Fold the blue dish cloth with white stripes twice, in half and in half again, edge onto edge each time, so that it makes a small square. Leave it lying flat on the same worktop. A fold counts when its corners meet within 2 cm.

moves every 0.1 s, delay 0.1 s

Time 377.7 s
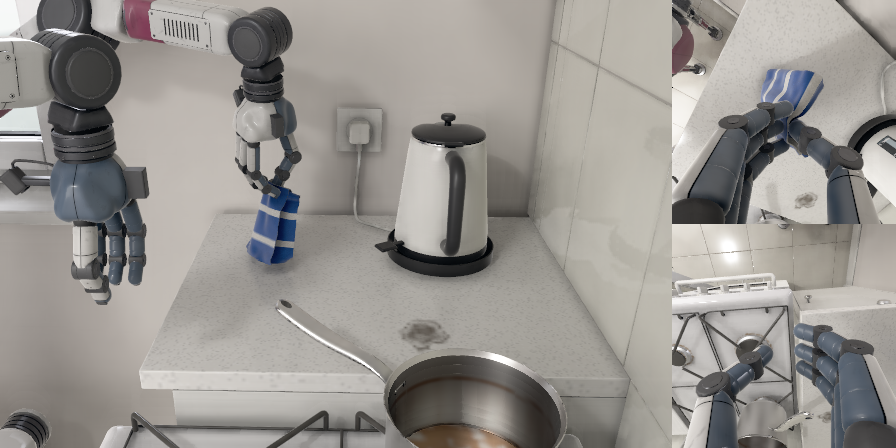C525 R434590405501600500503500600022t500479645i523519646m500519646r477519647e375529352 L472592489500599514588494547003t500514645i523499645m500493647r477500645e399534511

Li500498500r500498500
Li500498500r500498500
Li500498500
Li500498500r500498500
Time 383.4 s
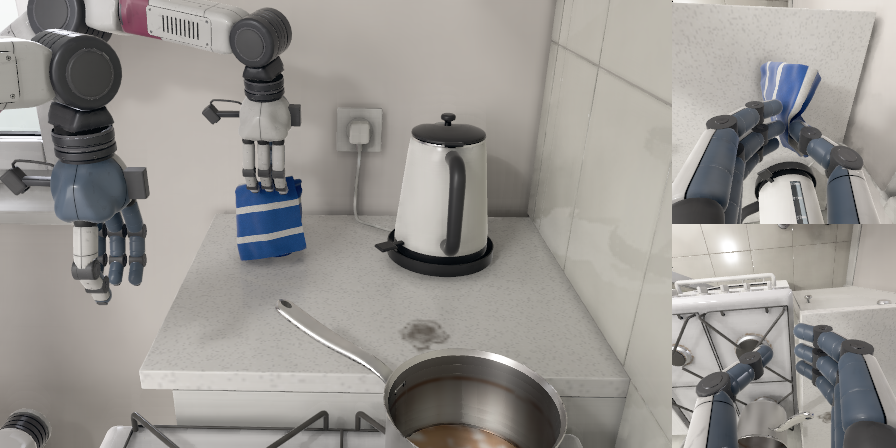C525 R434590405501600500503500600022t500479645i523519646m500519646r477519647e375529352 L472593493501599514509486599003t500514645i523489647m500494646r477489647e396531509

L500501501500494499500
L500500501500496499500
hold
hold
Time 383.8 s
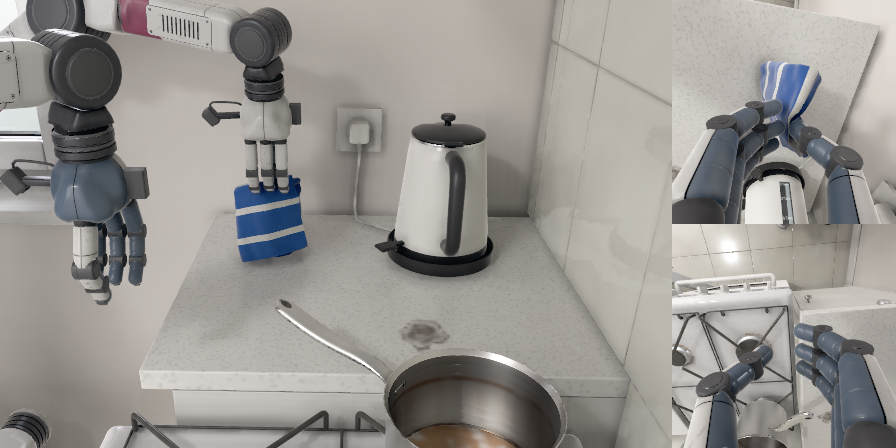C525 R434590405501600500503500600022t500479645i523519646m500519646r477519647e375529352 L472593493500599514499486599003t500514645i523489647m500494646r477489647e396531509

hold
hold
hold
hold
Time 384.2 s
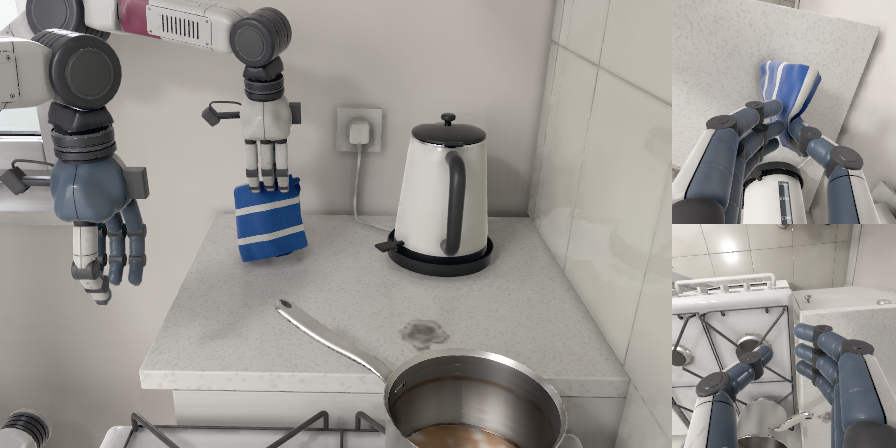C525 R434590405501600500503500600022t500479645i523519646m500519646r477519647e375529352 L472593493500599514498486599003t500514645i523489647m500494646r477489647e396531509

L500504495501500501500
L500509490502500501500
L501513486503500501500
L501514484503500500500
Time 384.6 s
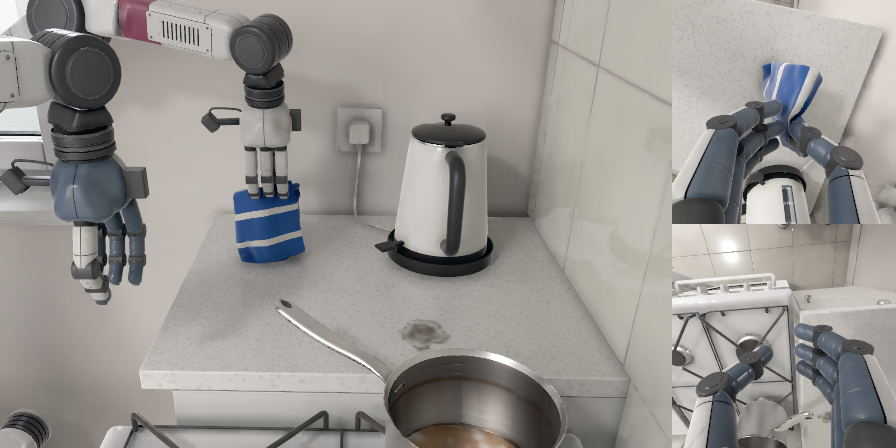C525 R434590405501600500503500600022t500479645i523519646m500519646r477519647e375529352 L472595490499599516499484599003t500514645i523489647m500494646r477489647e397532507

L500517482503500500500
L500518480504500500500
L501520479505500500500
L501521479505500500500
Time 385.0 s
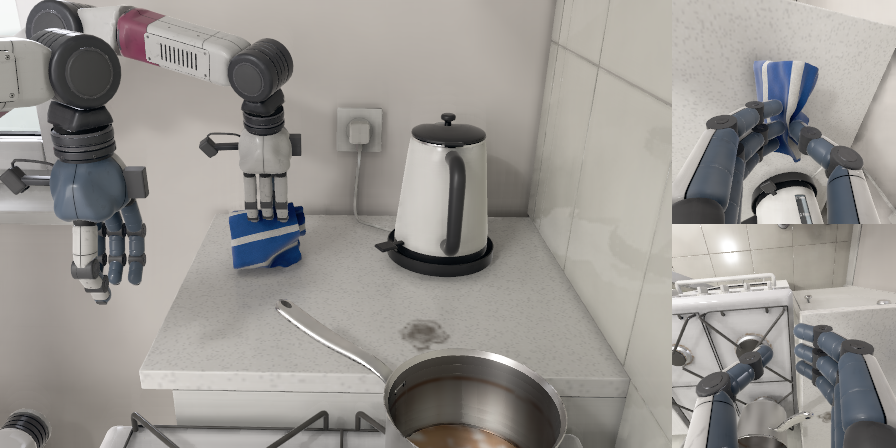C525 R434590406501600500503500600022t500479645i523519646m500519646r477519647e375529352 L472603482499598521499478598003t500514645i523489647m500494646r477489647e399537500

L501517482504500500500
L500512487503501500500
L499506493
hold
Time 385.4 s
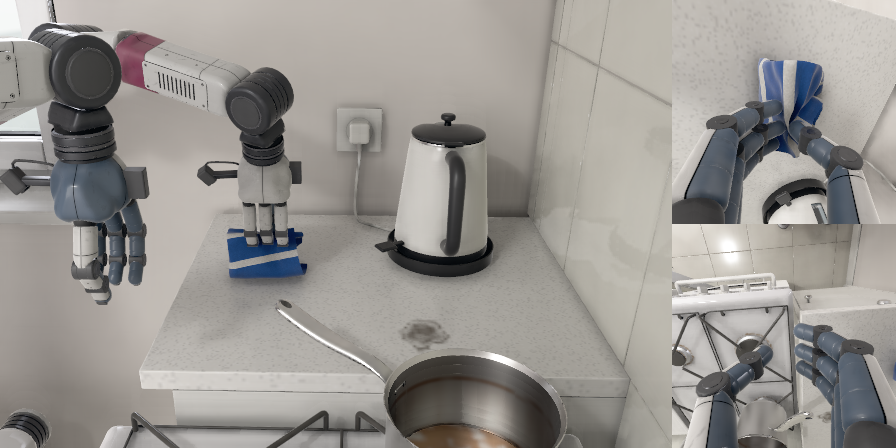C525 R434590405501600500503500600022t500479645i523519646m500519646r477519647e375529352 L472609476499596527499473596003t500514645i523489647m500494646r477489647e400544492

L500500500
hold
hold
L500491504498499500500
L500482508496499499500
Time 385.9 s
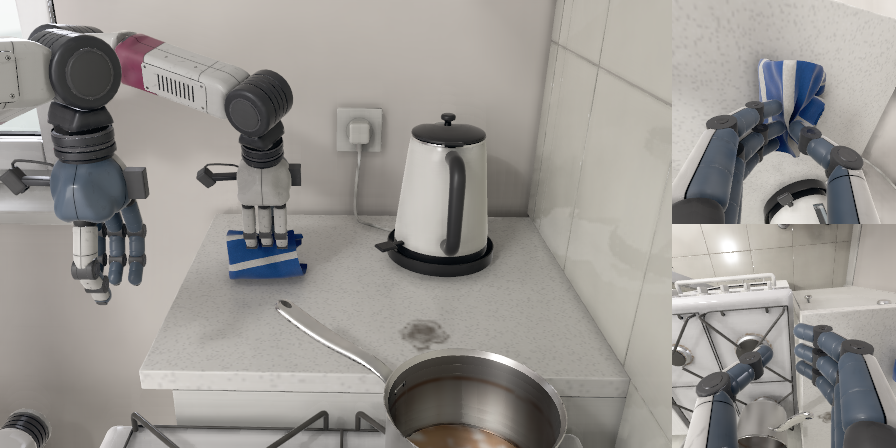C525 R434590405501600500503500600022t500479645i523519646m500519646r477519647e375529352 L472609476499596527499473596003t500514645i523489647m500494646r477489647e400544492

L500476511495500499500
L500475511495500500500
L501478510495500500500
L501482510495500500500
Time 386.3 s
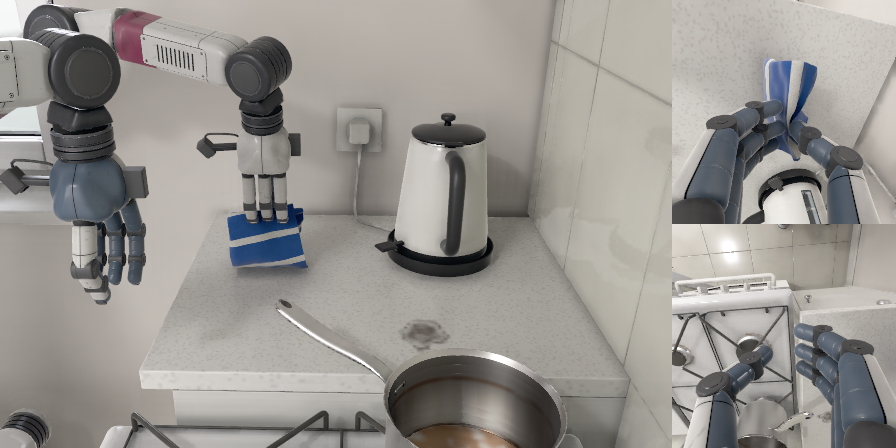C525 R434589405501600500503500600022t500479645i523519646m500519646r477519647e375529352 L472600479500598521499479598003t500514645i523489647m500494646r477489647e399538497

L500484509495500500500
L499486508495499500500
L499490506496500500500
L500493505497500500500
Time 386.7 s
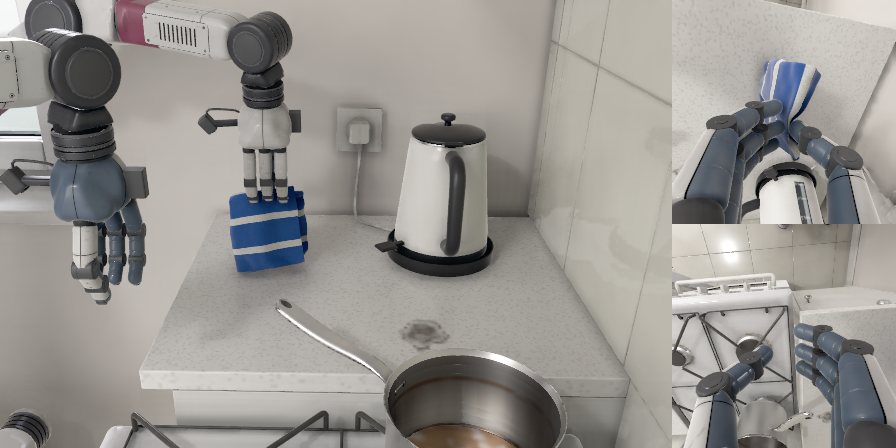C525 R434590405501600500503500600022t500479645i523519646m500519646r477519647e375529352 L472593483500599513498487599003t500514645i523489647m500494646r477489647e398535502

hold
hold
hold
L500500500
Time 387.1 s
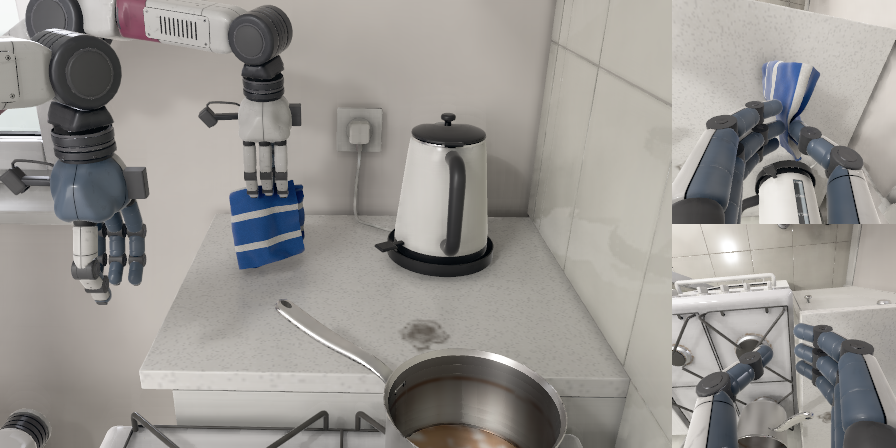C525 R434590405501600500503500600022t500479645i523519646m500519646r477519647e375529352 L472592484500599511498489599003t500514645i523489647m500494646r477489647e397533504

hold
hold
hold
L500500500499493499500
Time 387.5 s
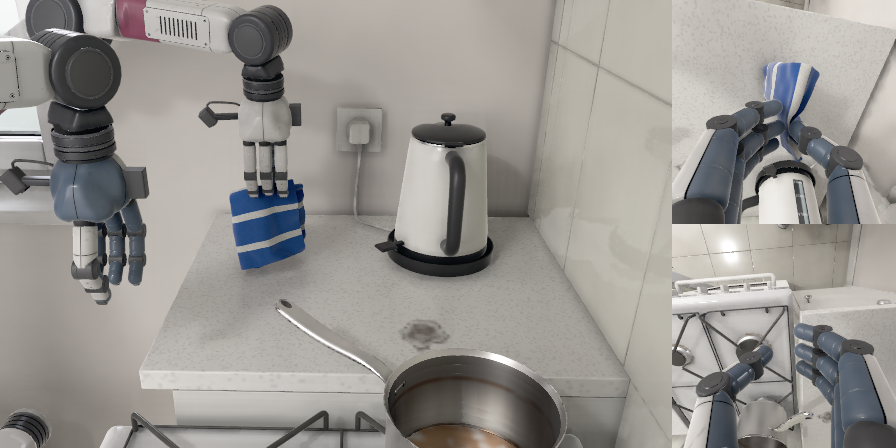C525 R434590405501600500503500600022t500479645i523519646m500519646r477519647e375529352 L472592484500599511498489599003t500514645i523489647m500494646r477489647e397533504

L500500500499486498500
L500499500500480498500
L499499499500476498500
L499500499499473498500e499499500
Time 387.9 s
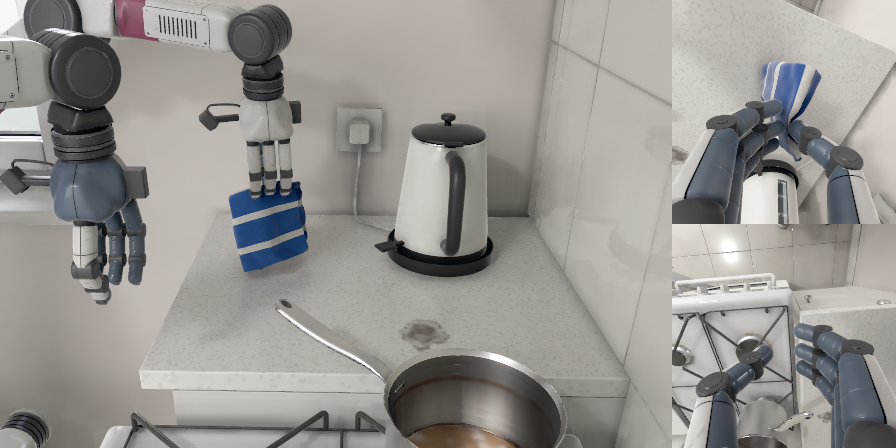C525 R434590405501600500503500600022t500479645i523519646m500519646r477519647e375529352 L472591484500600510476490597003t500514645i523489647m500494646r477489647e397533504

L500500499499470497500
L500500499499467497500
L499499499500464497500
L499499499500462497500
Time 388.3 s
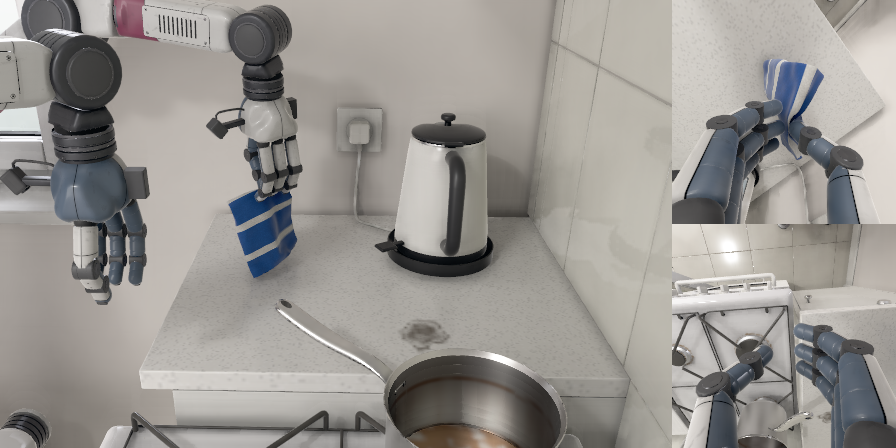C525 R434590406501600500503500600022t500479645i523519646m500519646r477519647e375529352 L472592484500600509440493580003t500514645i523489647m500494646r477489647e396533503

L500500499499461496500
L500501499499461496500
L499500500499460497500
L499500499499460497500m500501499
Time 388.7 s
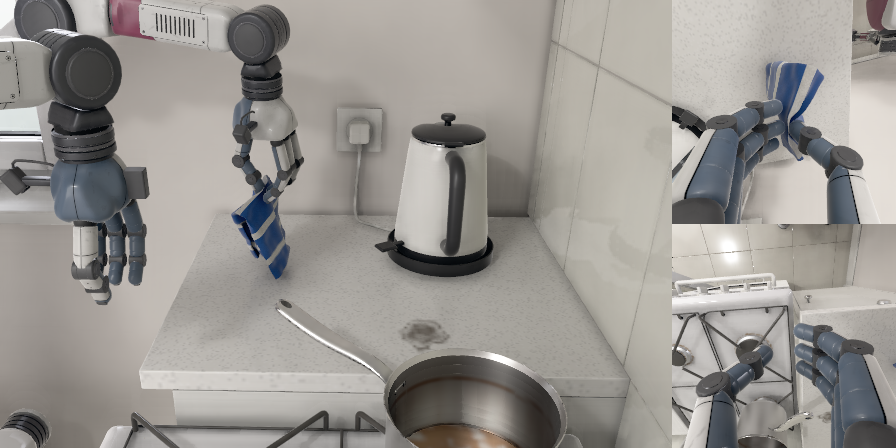C525 R434590405501600500503500600022t500479645i523519646m500519646r477519647e375529352 L472592483500600508404498528002t500514645i523489647m500494646r477489647e395532500

L499500499499461497500
L499500499499462497500
L500499500499463498500m500502499
L500499500500465498500
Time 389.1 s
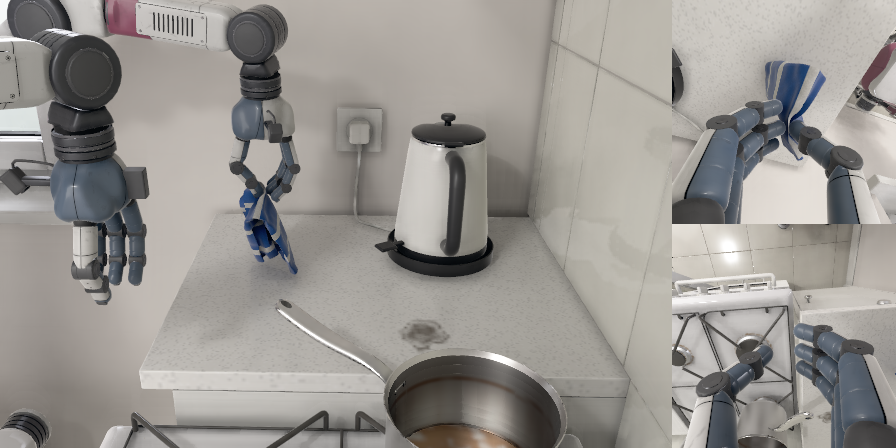C525 R434590405501600500503500600022t500479645i523519646m500519646r477519647e375529352 L471591483500600506404502471002t500514645i523489647m500494645r477489647e394531498

L500500499500468498500
L499500499499471498500m500502499
L499500500499474498500
L500500500500478499500
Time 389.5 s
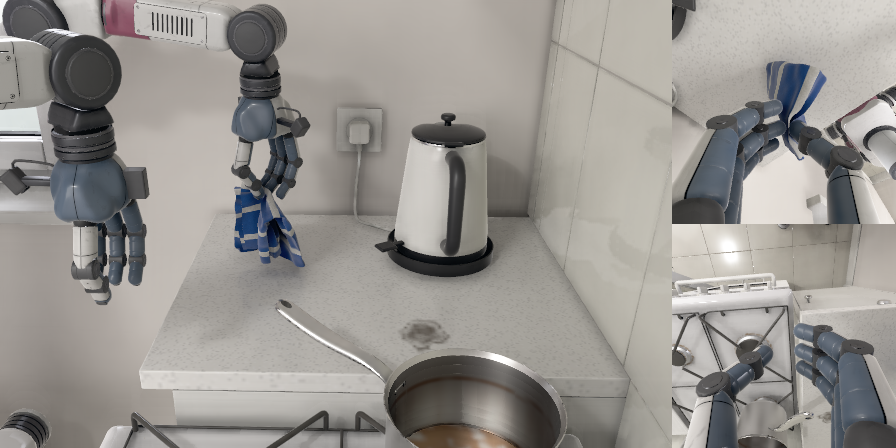C525 R434590405501600500503500600022t500479645i523519646m500519646r477519647e375529352 L471591483500600505427504431002t500514645i523489647m500495645r477489647e393531495

L500500499500482499500
L500501499500488499500m500502499
L500500500500493500500
L500500500500497500500
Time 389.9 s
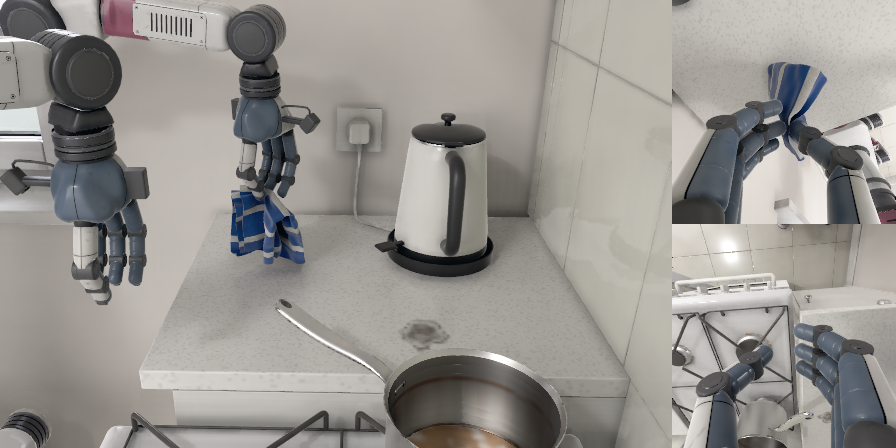C525 R434590405501600500503500600022t500479645i523519646m500519646r477519647e375529352 L471591483501600505445505416002t500514645i523489647m500495645r477489647e393531494

hold
hold
hold
hold
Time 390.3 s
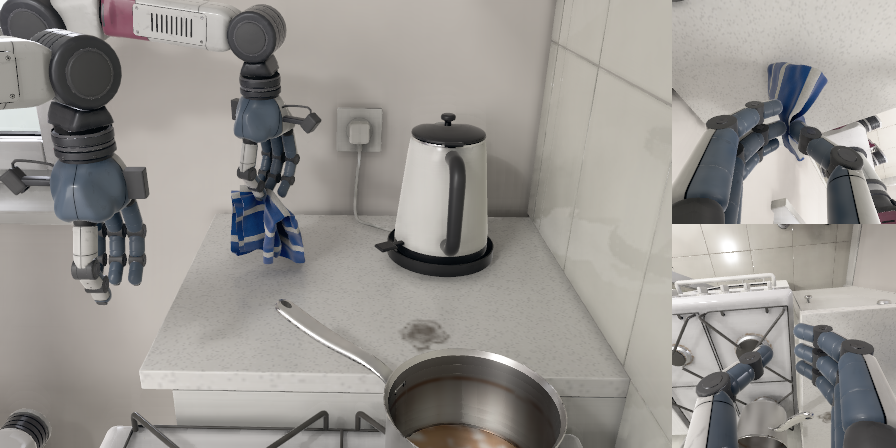C525 R434590405501600500503500600022t500479645i523519646m500519646r477519647e375529352 L471591483500600505447505416002t500514645i523489647m500495645r477489647e393531494

L500500500
hold
hold
hold
hold
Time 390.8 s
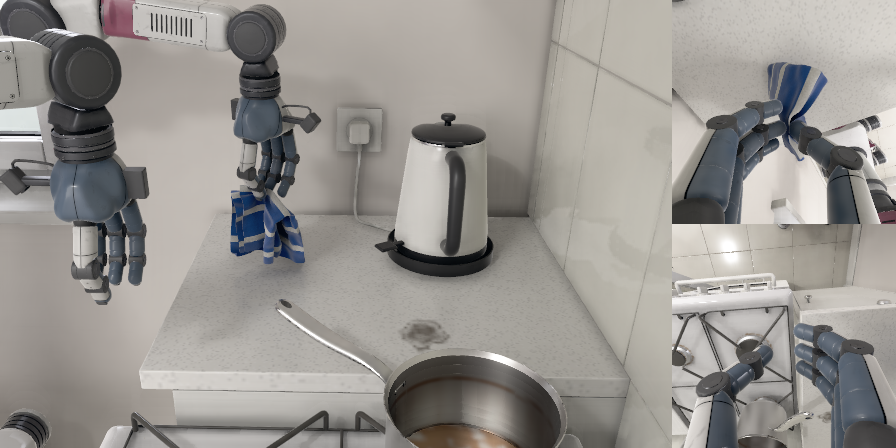C525 R434590405501600500503500600022t500479645i523519646m500519646r477519647e375529352 L471591483500600505447505416002t500514645i523489647m500495645r477489647e393531494

hold
L500500502500506501500
L499500504500514501500
L499500506501520501500
L499500508501524501500
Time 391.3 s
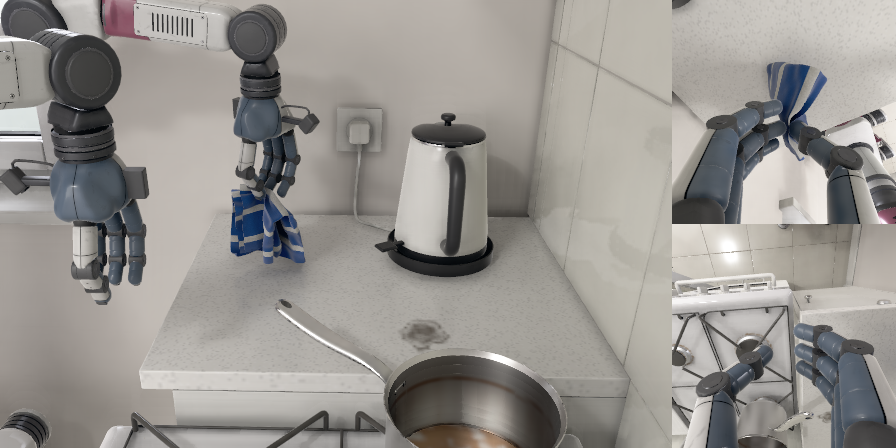C525 R434590405501600500503500600022t500479645i523519646m500519646r477519647e375529352 L471591483500600505441504419002t500514645i523489647m500495645r477489647e393531495

L499500509502528502500
L499500509502531502500
L499500509502534503500
L498500511502536503500
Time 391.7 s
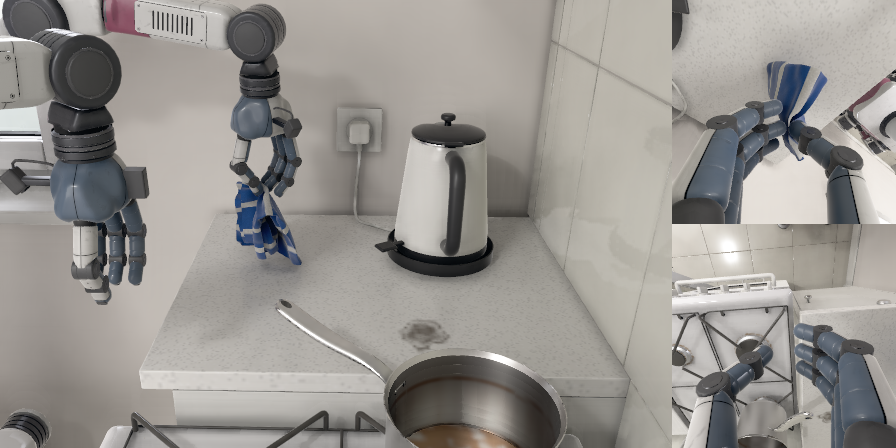C525 R434590406501600500503500600022t500479645i523519646m500519646r477519647e375529352 L471592487500600508413504452002t500514645i523489647m500495645r477489647e393529498

L498500511502538504500
L498500512502540504500
L499501512502541504500
L499500512502541505500
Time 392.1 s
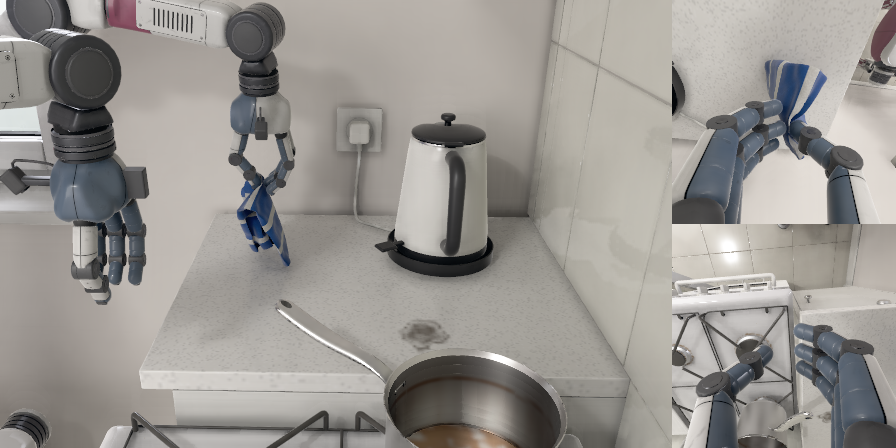C525 R434590405501600500503500600022t500479645i523519646m500519646r477519647e375529352 L470592492500599511400500506002t500514645i523489647m500495645r477489647e392527502

L498500511502540505500
L498500511502540505500
L499500511503539505500m500502499
L499500511503537506500
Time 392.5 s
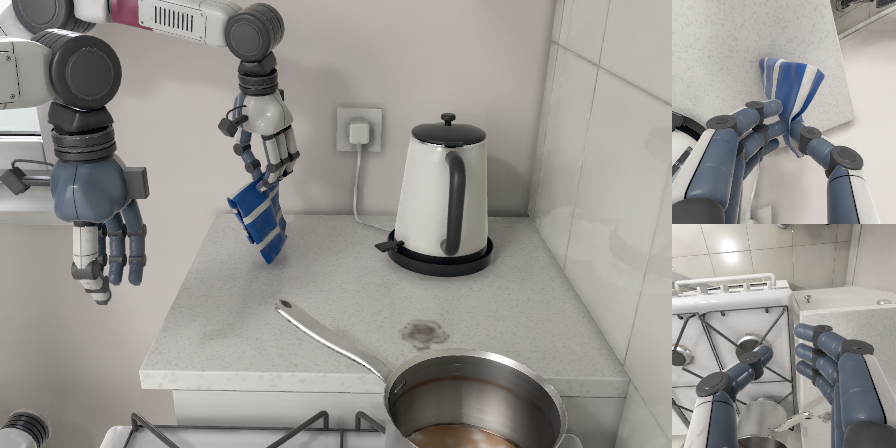C525 R434590405501600500503500600022t500479645i523519646m500519646r477519647e375529352 L470592496500599513417493555002t500514645i523489647m500495645r477489647e392526508

L498500510502535506500
L499500510502533505500
L499500509502529505500
L499500507501526505500
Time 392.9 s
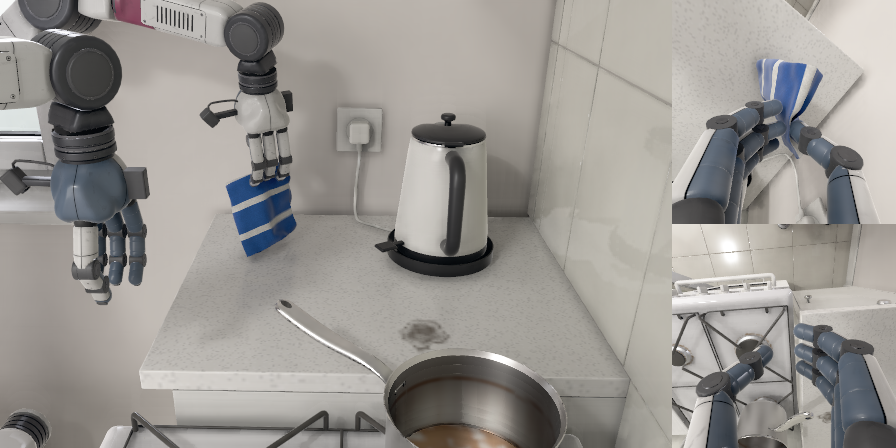C525 R434590405501600500503500600022t500479645i523519646m500519646r477519647e375529352 L469592501501599517463485592002t500514645i523489647m500495645r477489647e392526513

L499501506501522504500
L499500505501517503500e500500509
L499499503501512502500
L500500502500508502500
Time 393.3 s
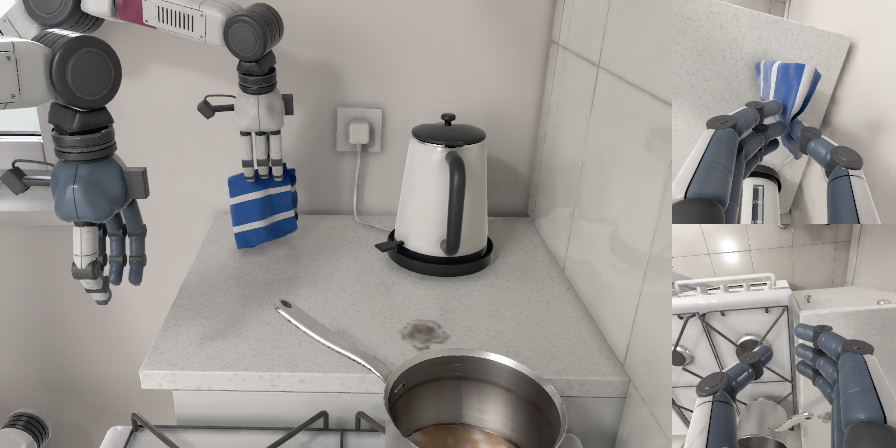C525 R434590405501600500503500600022t500479645i523519646m500519646r477519647e375529352 L469592504500598518496482598002t500514645i523489647m500495645r477489647e393526516

L500501501
hold
hold
hold
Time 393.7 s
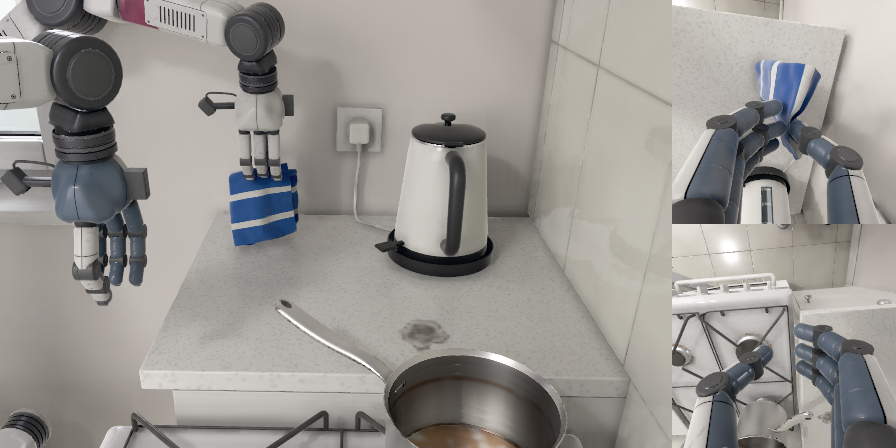C525 R434590405500600500503500600022t500479645i523519646m500519646r477519647e375528352 L469592505500598518503482598002t500514645i523489647m500495645r477489647e393526517

hold
hold
hold
L500504496501500499500
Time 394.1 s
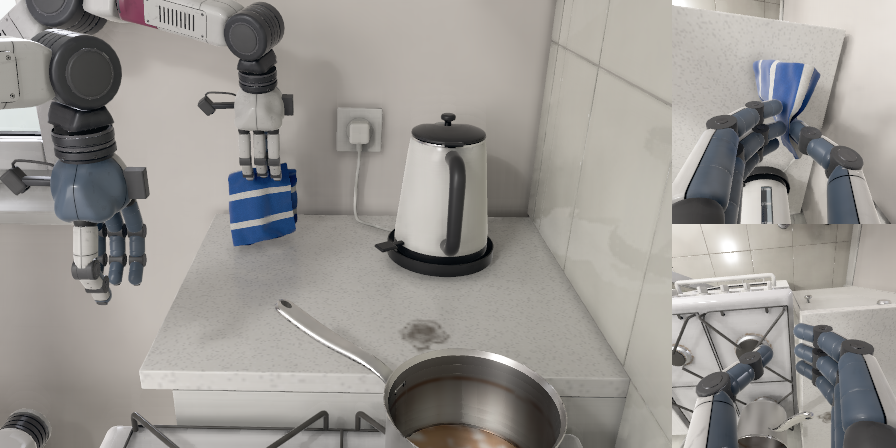C525 R434590405500600500503500600022t500479645i523519646m500519646r477519647e375528352 L469592505500598518503482598002t500514645i523489647m500495645r477489647e393526517

L500508492502501499500
L500509487
L500508484502500500500
L499506480
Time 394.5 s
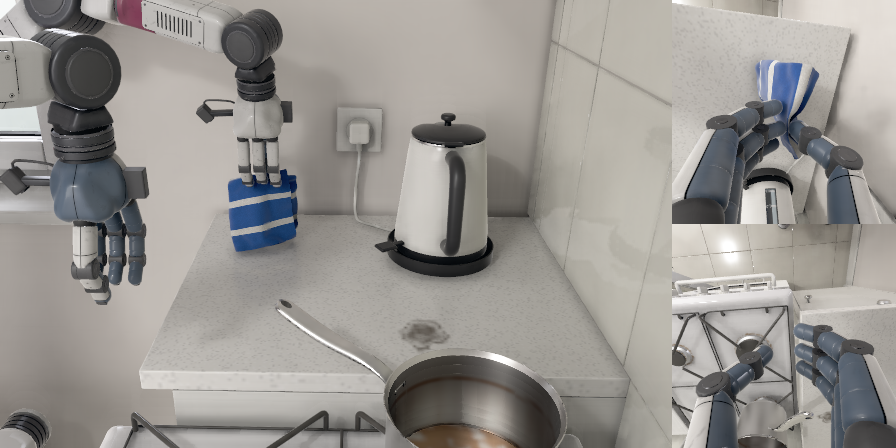C525 R434590405501600500503500600022t500479645i523519646m500519646r477519647e375528352 L469594502501598520504480598002t500514645i523489647m500495645r477489647e393526515

L499505476501500500500
L499505474502500500500
L499507474
L499510474502500500500
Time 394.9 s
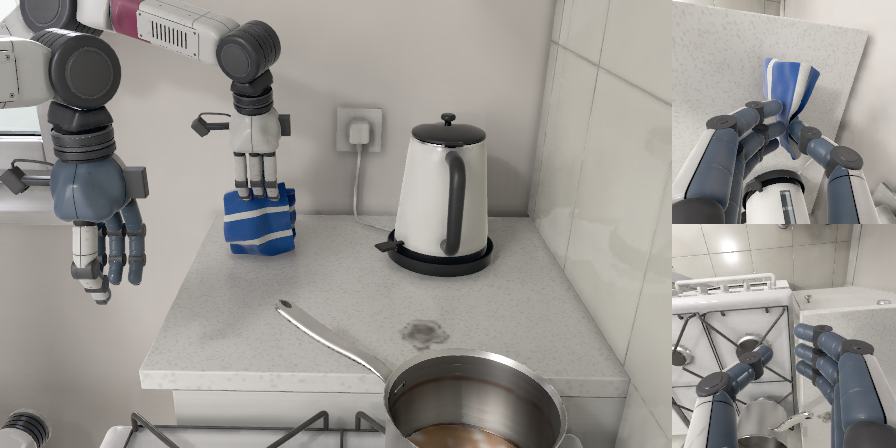C525 R434589406501600500503500600022t500479645i523519646m500519646r477519647e375528352 L468597492501597523503477597002t500514645i523489647m500495645r477489647e394529508

L499511475502500499500
L498510479502500499500
L499507485
L500504492
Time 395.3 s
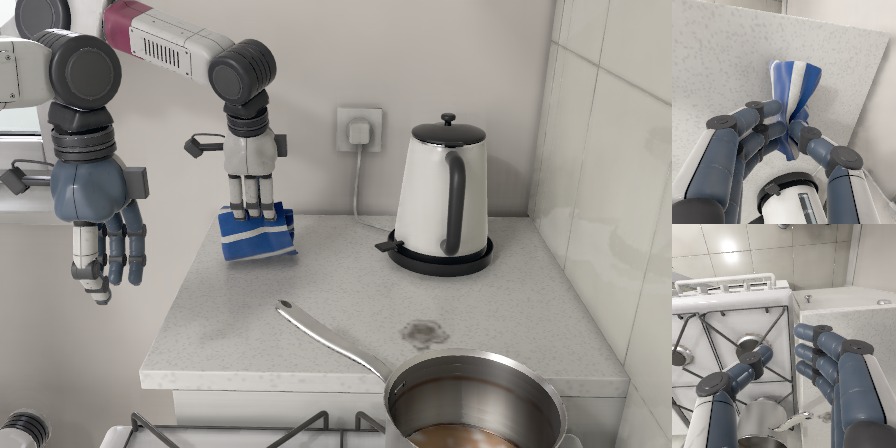C525 R434590405501600500503500600022t500479645i523519646m500519646r477519647e375528352 L467601482501597526503474597002t500514645i523489647m500495645r477489647e395532500

hold
hold
hold
hold
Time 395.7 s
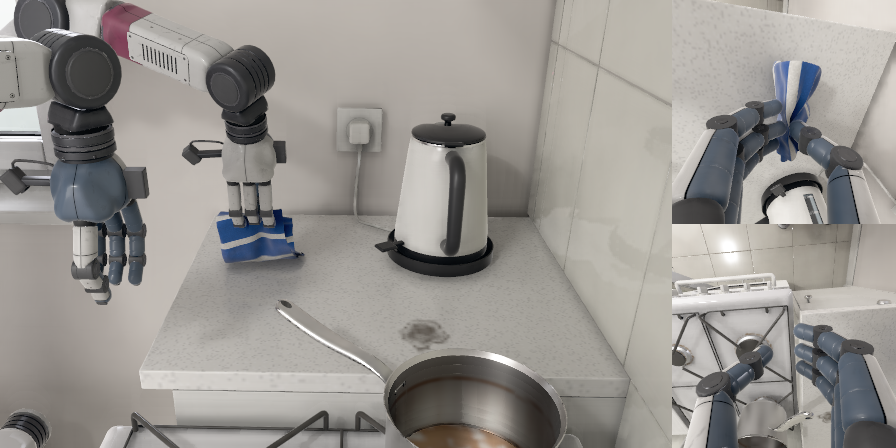C525 R434590405501600500503500600022t500479645i523519646m500519646r477519647e375528352 L467602480502597526503474597002t500514645i523489647m500495645r477489647e396533498

hold
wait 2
L499505493500500501500
L499510486
L498515481
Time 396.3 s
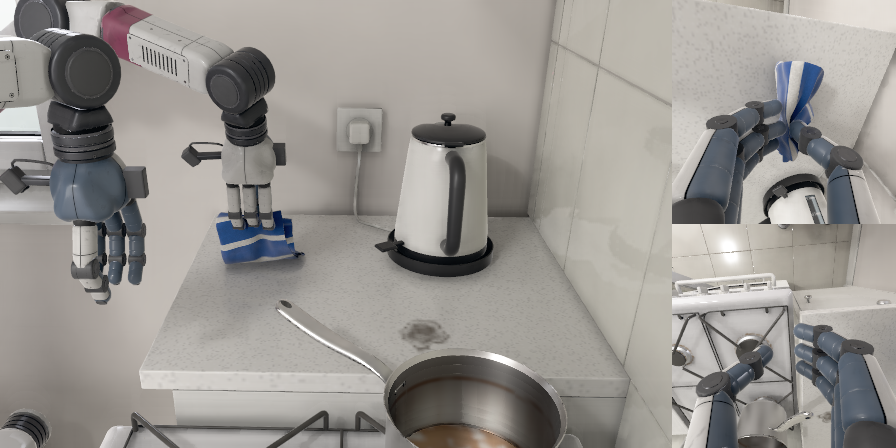C525 R434589406501600500503500600022t500479645i523519646m500519646r477519647e375528352 L467603478501597526503474597002t500514645i523489647m500495645r477489647e396533498

L499517480
L498518481
L499519482
L499518484500500500500
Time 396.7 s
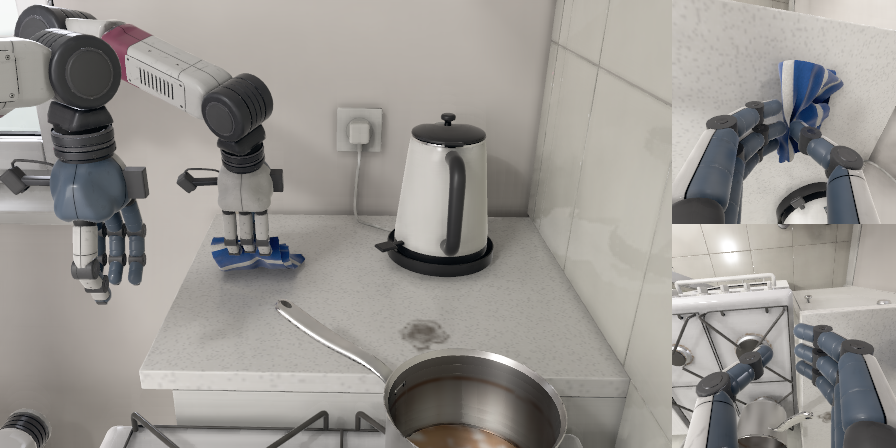C525 R434590405501600500503500600022t500479645i523519646m500519646r477519647e375528352 L466611470501597526503474596002t500514645i523489647m500495645r477489647e397538493

L499517486
L499515488
L499513489e506511497
L500510491e504509500
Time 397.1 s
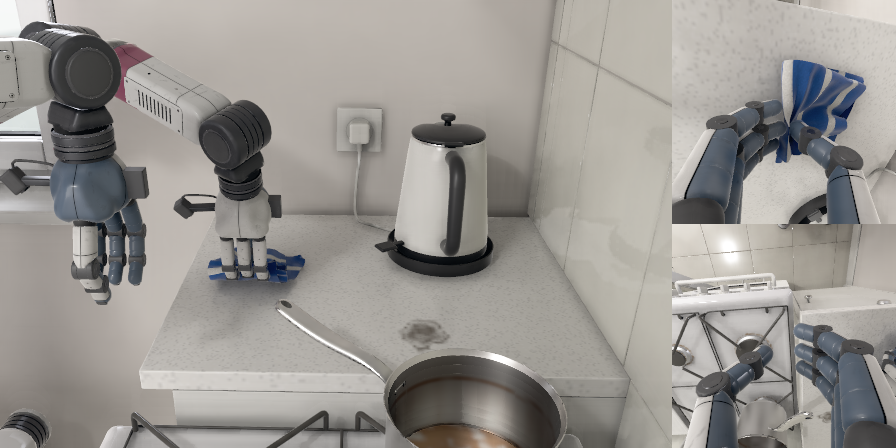C525 R434590405501600500503500600022t500479645i523519646m500519646r477519647e375528352 L466617464500597526503474596002t500514645i523489647m500495645r477489647e399543488

L500508494e504507500
L500503496e501503500
Le500501501
hold
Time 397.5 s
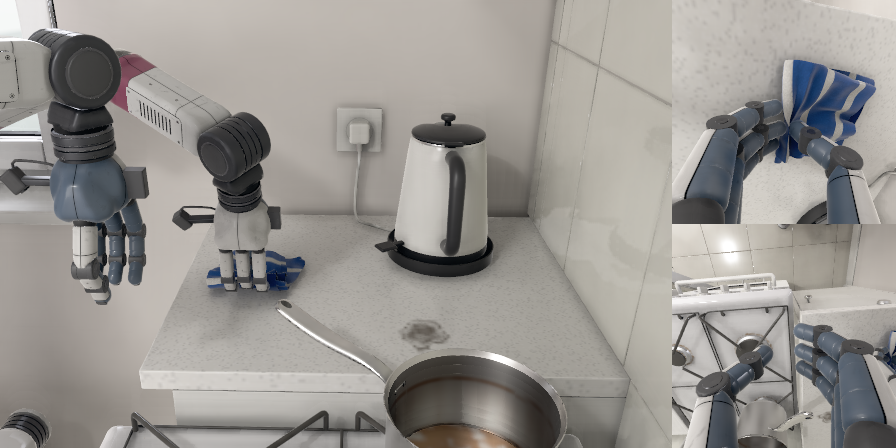C525 R434589405501600500503500600022t500479645i523519646m500519646r477519647e375529352 L466620462501597526503474596002t500514645i523489647m500495645r477489647e400547488

hold
Lt500502499i500496500m500489502r500496500
L500499499t500512499i500488500m500478502r500488500
L500498498t500517499i500484500m500475501r500484500
L500498498t500513500m500485500
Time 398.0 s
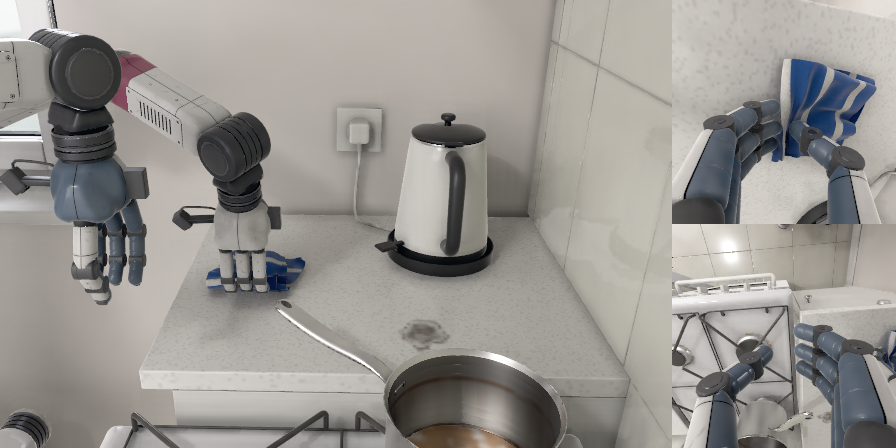C525 R434590405501600500503500600022t500479645i523519646m500519646r477519647e375529352 L466620461501597526503474596013t500517645i523485647m500486646r477485647e400547488

L500496498499500500500m500494500e503501505
L500493499e502499508
L500489501497500500500
L500485500495500500500
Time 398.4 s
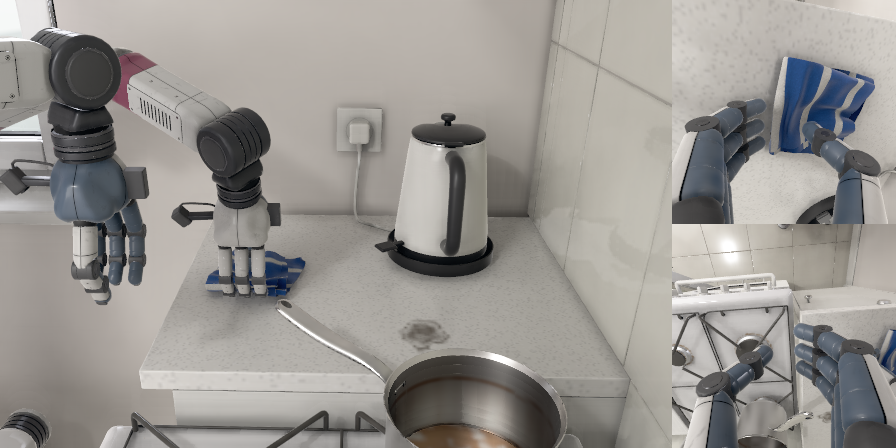C525 R434590405501600500503500600022t500479645i523519646m500519646r477519647e375529352 L466618461501597525503475597040t500529645i523473647m500471646r477472647e401547490

L501482503493500500500m500501500
L501481507492500500500
L502480513491500501500
L504479518491500501500
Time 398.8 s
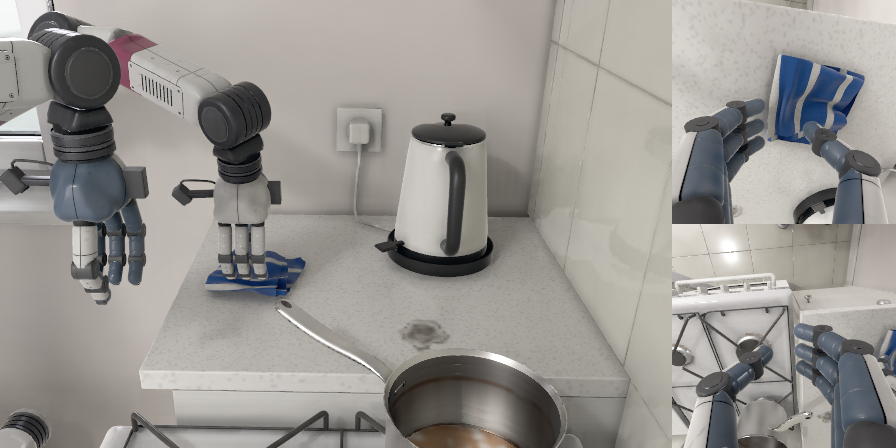C525 R434590405501600500503500600022t500479645i523519646m500519646r477519647e375529352 L466611462501599516503484599040t500530645i523472647m500472647r477472647e400541495

L504482518492500500500
L503487514494500500500
L501494508
L501498503499500500500
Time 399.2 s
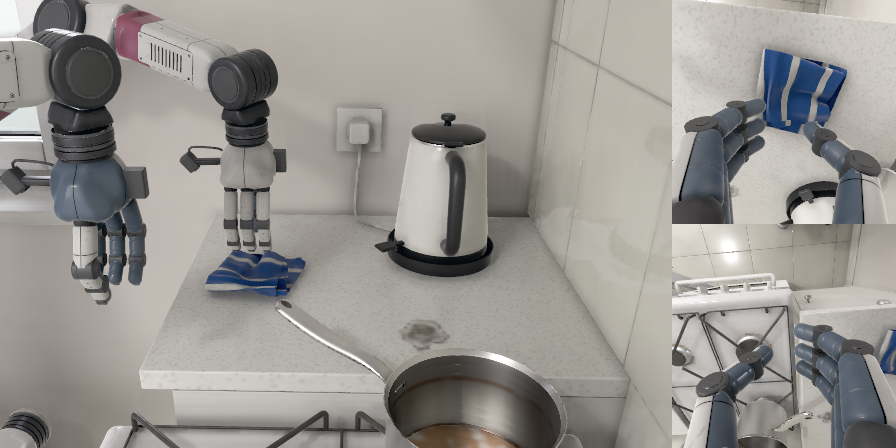C525 R434589406501600500503500600022t500479645i523519646m500519646r477519647e375529352 L468604468500600505504495600040t500530645i523472647m500472647r477472647e399536505

hold
hold
Le498498496
Le496496492
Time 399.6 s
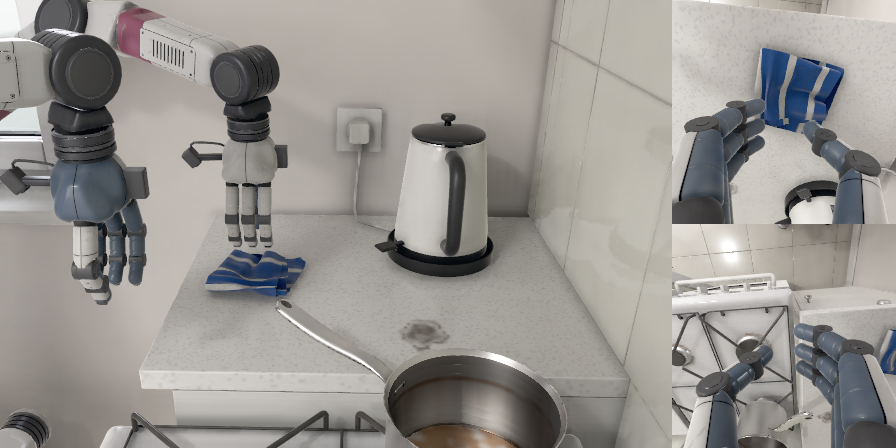C525 R434590406501600500503500600022t500479645i523519646m500519646r477519647e375529352 L468603469500600504504496600040t500530645i523472647m500472647r477472647e399536507

Le496496491
Le497497492
R500500500
hold
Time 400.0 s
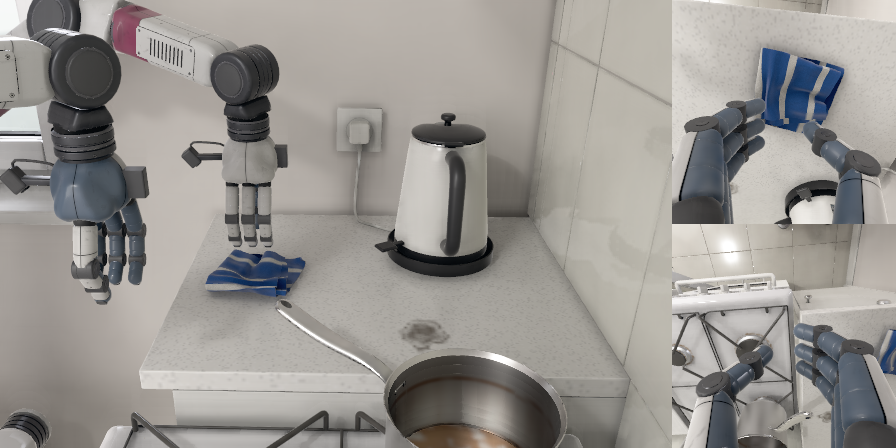C525 R434589405501600500503500600022t500479645i523519646m500519646r477519647e375528352 L468603469500600504504496600040t500530645i523472647m500472647r477472647e398534503

hold
hold
hold
L500501500500507501500t500499500i500501500
